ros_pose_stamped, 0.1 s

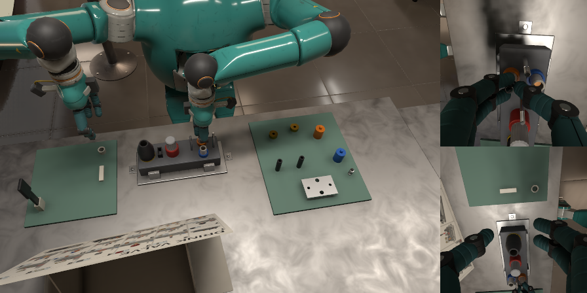R 446 -292 205, 0 1 -100, -100 1 0, 48, tips 0 -33 146, 12 32 146, -12 32 147. L 438 -40 99, -5 -3 -100, 100 0 -5, 0, tips 0 8 146, 12 -7 147, -12 -11 147. Base. Camera 979 -81 821, -56 9 -82, 16 99 1
right_pose: {position: {x: 0.4462, y: -0.2922, z: 0.2054}, orientation: {x: -0.703, y: 0.712, z: 0.004, w: 0.002}}
right_gripper: {position: 0.0478}
right_thumb: {thumb_x: 0.0000, thumb_y: -0.0330, thumb_z: 0.1455}
right_index: {index_x: 0.0115, index_y: 0.0318, index_z: 0.1465}
right_middle: {middle_x: -0.0115, middle_y: 0.0321, middle_z: 0.1469}
left_pose: {position: {x: 0.4384, y: -0.0395, z: 0.0991}, orientation: {x: -0.706, y: -0.708, z: 0.029, w: 0.010}}
left_gripper: {position: 0.0000}
left_thumb: {thumb_x: 0.0000, thumb_y: 0.0082, thumb_z: 0.1458}
left_index: {index_x: 0.0115, index_y: -0.0068, index_z: 0.1465}
left_middle: {middle_x: -0.0115, middle_y: -0.0106, middle_z: 0.1470}
base: {forward: 0.0000, left: 0.0000, turn_left: 0.000}

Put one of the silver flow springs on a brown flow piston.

right_pose: {position: {x: 0.4462, y: -0.2922, z: 0.2055}, orientation: {x: -0.702, y: 0.712, z: 0.004, w: 0.002}}
right_gripper: {position: 0.0482}
right_thumb: {thumb_x: 0.0000, thumb_y: -0.0332, thumb_z: 0.1455}
right_index: {index_x: 0.0115, index_y: 0.0312, index_z: 0.1464}
right_middle: {middle_x: -0.0115, middle_y: 0.0319, middle_z: 0.1469}
left_pose: {position: {x: 0.4385, y: -0.0395, z: 0.0994}, orientation: {x: -0.706, y: -0.708, z: 0.029, w: 0.010}}
left_gripper: {position: 0.0062}
left_thumb: {thumb_x: 0.0000, thumb_y: 0.0118, thumb_z: 0.1458}
left_index: {index_x: 0.0115, index_y: -0.0109, index_z: 0.1465}
left_middle: {middle_x: -0.0115, middle_y: -0.0142, middle_z: 0.1470}
base: {forward: -0.0002, left: 0.0001, turn_left: 0.000}
